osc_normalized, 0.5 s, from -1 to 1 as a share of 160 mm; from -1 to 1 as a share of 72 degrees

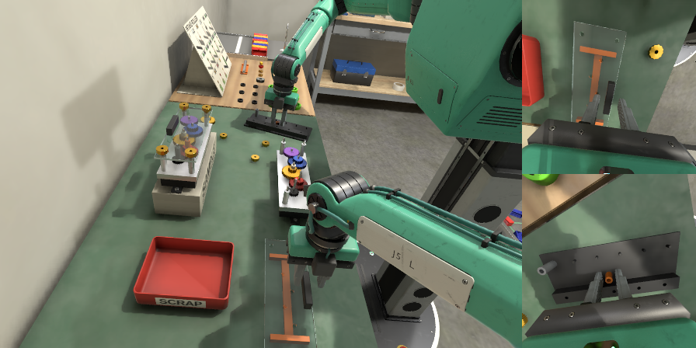R 423 -331 20, 0 0 -100, -96 28 0, 24. L 382 333 58, 0 0 -100, -100 0 0, 34. Base. Camera 519 657 552, -5 -79 -62, -99 -2 10

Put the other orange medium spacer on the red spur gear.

[-0.003, 0.000, 0.008, 0.000, 0.000, 0.000, 1.00, 0.000, 0.000, 0.000, 0.000, 0.000, 0.000, 0.38, 0.000, 0.000, 0.000]
